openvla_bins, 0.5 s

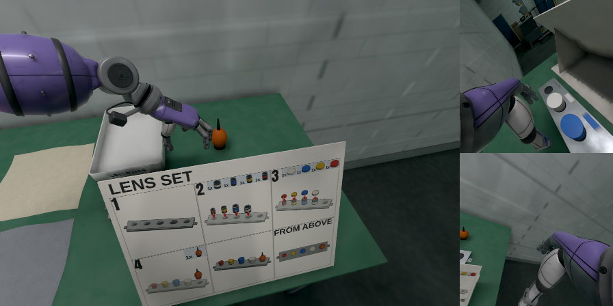R 324 -131 168, 0 64 77, 21 -75 63, 96, tips 15 -12 123, 21 106 124, 4 106 125, -13 107 122. L -109 -21 542, 0 64 77, -98 14 -11, 77, tips 15 -1 124, 24 -92 125, 6 -93 125, -10 -40 66. Base. Head 12 50. Camera 538, 0 -64 -77

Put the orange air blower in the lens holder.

128 128 128 128 128 128 255 128 128 128 128 128 128 128 128 128 128 128 128 160 78 153 128 107 103 205 128 128 128 128 128 128 128 128 128 128 128 128 128 128 128 128 128
